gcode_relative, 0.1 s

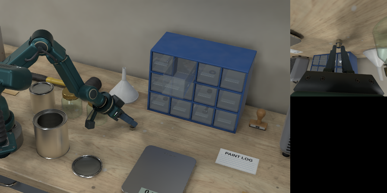R 427 -81 913, 67 12 -73, -17 98 0, 14. Camera 2 -1109 1782, 34 75 -57, 92 -39 4

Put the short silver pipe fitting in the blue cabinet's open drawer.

G91 G1 X0.1 Y-1.2 Z12.9 A-0.6 B-0.8 C-1.0 S0.0
